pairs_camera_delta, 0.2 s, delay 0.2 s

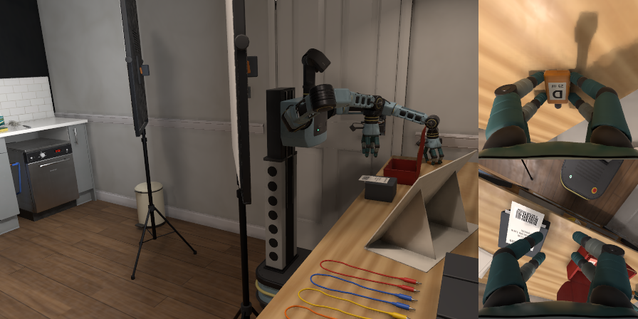R 584 -31 1628, 4 97 25, 12 -25 96, 42, tips 19 -29 130, 19 29 131, -19 29 131, -19 -29 131. L 1071 8 2010, 16 95 26, -9 -25 96, 33, tips 19 23 131, 19 -26 131, -19 -25 131, -19 24 131. Base. Camera 1392, -4 -97 -25

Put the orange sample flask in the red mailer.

R: position x=+0 y=+0 z=+0 grip=+1 thumb thumb_x=+0 thumb_y=+0 thumb_z=+0 index index_x=+0 index_y=+0 index_z=+0 middle middle_x=+0 middle_y=+0 middle_z=+0 ring ring_x=+0 ring_y=+0 ring_z=+0 | L: position x=-1 y=-14 z=-3 rotation rx=+0.1 ry=+0.0 rz=+0.0 grip=-16 thumb thumb_x=+0 thumb_y=-13 thumb_z=-4 index index_x=+0 index_y=+21 index_z=-7 middle middle_x=+0 middle_y=+21 middle_z=-7 ring ring_x=+0 ring_y=-19 ring_z=-6 | base forward=+0 left=+0 turn_left=+0.0
